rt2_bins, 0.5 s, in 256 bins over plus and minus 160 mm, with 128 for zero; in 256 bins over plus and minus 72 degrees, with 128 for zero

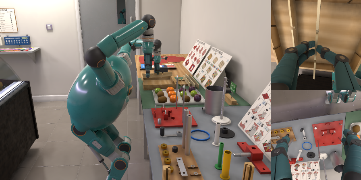R 288 -350 307, 0 0 -100, 0 100 0, 126, tips 0 -75 146, 12 74 147, -12 74 147. L 354 394 93, 4 8 -100, 11 -99 -8, 0, tips 0 8 144, 12 -7 146, -12 -7 146. Base. Camera 306 -1555 629, -7 94 -33, 100 6 -2

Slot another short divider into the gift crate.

0 128 128 128 128 128 128 0 128 128 128 128 128 128 128 128 128 126 128 118 128 128 128 255 128 128 128 128 128 128 128 128 128 128 128 128
